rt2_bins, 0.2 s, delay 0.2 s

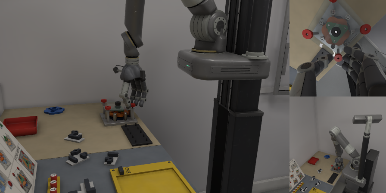R 355 -97 97, -1 0 -100, -71 -71 0, 31, tips 0 -28 175, 30 26 178, 0 26 178, -30 26 178. Base. Camera 500 1082 467, -16 -95 -28, -99 16 2

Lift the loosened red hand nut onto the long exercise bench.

0 128 128 128 129 128 46 202 128 128 128 128 128 128 128 128 128 128 128 128 128 128 128
